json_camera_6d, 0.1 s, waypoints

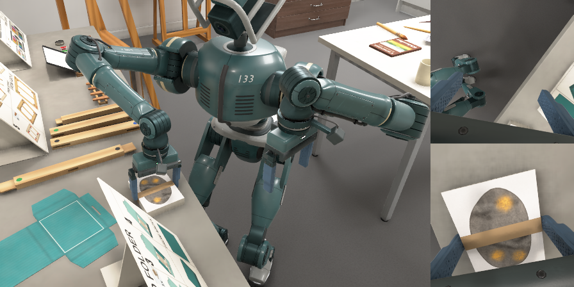R -165 124 1058, -8 82 56, -86 23 -46, 110. L 154 63 824, 0 80 60, -73 41 -55, 110. Base. Camera 761, 0 -80 -60
{"right": {"position": [-0.165, 0.124, 1.058], "rotation": [0.509, 0.520, -0.686, -0.857, 0.229, -0.462], "gripper": 0.110}, "left": {"position": [0.154, 0.063, 0.824], "rotation": [0.682, 0.437, -0.586, -0.731, 0.407, -0.547], "gripper": 0.110}, "base": [0.000, 0.000, 0.000]}

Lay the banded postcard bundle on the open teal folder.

{"right": {"position": [-0.166, 0.132, 1.063], "rotation": [0.509, 0.516, -0.688, -0.861, 0.296, -0.415], "gripper": 0.110}, "left": {"position": [0.154, 0.063, 0.824], "rotation": [0.683, 0.447, -0.577, -0.730, 0.403, -0.552], "gripper": 0.110}, "base": [0.001, 0.000, 0.001]}
